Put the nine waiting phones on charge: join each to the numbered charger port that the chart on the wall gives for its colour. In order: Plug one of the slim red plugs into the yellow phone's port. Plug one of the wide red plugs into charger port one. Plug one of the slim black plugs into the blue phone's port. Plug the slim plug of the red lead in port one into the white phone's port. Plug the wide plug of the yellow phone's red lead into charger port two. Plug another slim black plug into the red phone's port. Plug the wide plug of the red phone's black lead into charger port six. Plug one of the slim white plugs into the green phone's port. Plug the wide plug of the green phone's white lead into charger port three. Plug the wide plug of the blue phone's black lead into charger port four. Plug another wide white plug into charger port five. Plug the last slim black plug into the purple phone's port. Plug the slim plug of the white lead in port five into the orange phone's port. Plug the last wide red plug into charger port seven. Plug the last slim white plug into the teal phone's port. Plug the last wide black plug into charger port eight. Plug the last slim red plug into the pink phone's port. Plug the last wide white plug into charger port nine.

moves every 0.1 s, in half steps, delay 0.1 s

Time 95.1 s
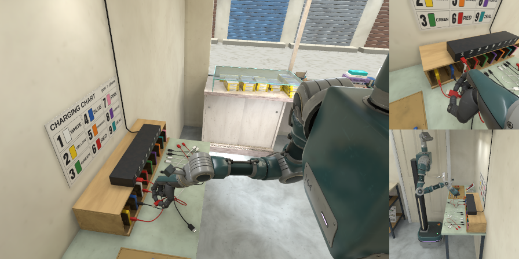C533 R473651371464584460440512579005t518533606i518560608m507545563r490543556l478541551e586623387

R491476579485554510500e493514465
R484490576491556505500e472522456
R477500567500558497500e445528450
R470508559508556491500
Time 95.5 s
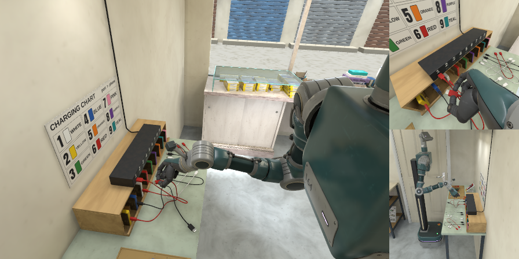C533 R471645389445577468471519594004t518533606i519559608m507545563r490543556l478542551e586625380

R466514545514546486500
R466516532518534484500
R467514519519522485500
R469510512516512488500t500505497i500493496
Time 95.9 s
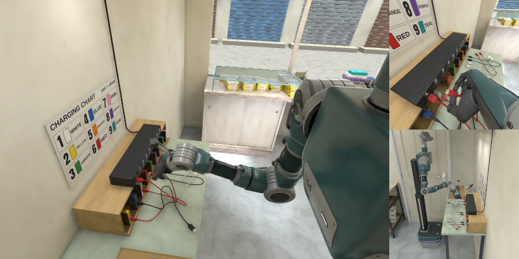C533 R464648400445583492504512599004t518533606i519559608m507545563r490543556l478542551e570629372

R481506505t500503498i500495497
R496500501503502498500t499502499i500496498m500500501l501499500
R503498498r500500501l501499501
Rm500499502r500499501
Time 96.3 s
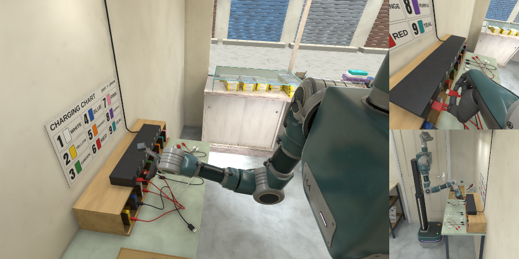C533 R460650402449586501510505599005t518533606i518560608m507545563r490543556l478542551e563629371

Rt500502499
R499500498i501495497
R492502499500506500500t500503498e486496508
R486502501500510500500m500501499r500501499e476494511
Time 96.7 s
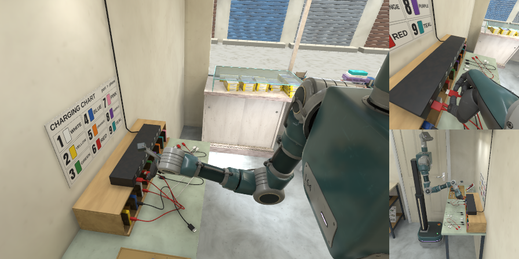C533 R460650402449586501510505599004t517533606i518560608m507544565r490542557l478541552e563629371

R483500501500508500500l500500499e477494516
R487500500500504500500e484494518
R490498497m500500499e488496514
R492498499t501504498i501494498
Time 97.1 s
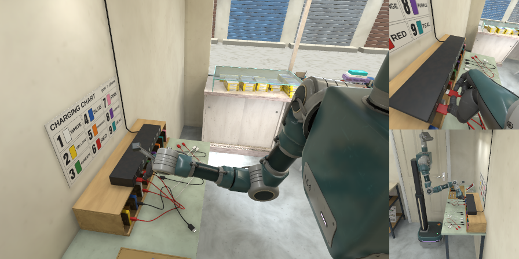C533 R457650403449586503515505599005t517533606i518559608m507545564r490543557l478541551e559628373

R489498499t501505498
R488498497i501493497l500501500
Rt501507497i501492496
R495500497t502508496i502490495r500500499
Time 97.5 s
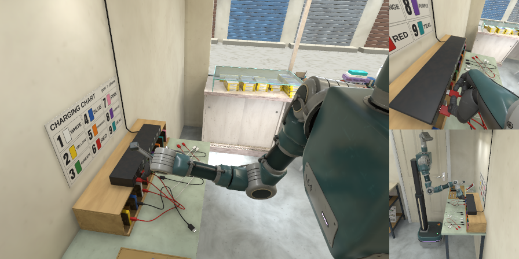C533 R455650403449586503516505599004t517533606i518560608m507545563r490543556l478541551e557628374

Rt502509496
Ri502489494
R495500497
R492500496
R489500496
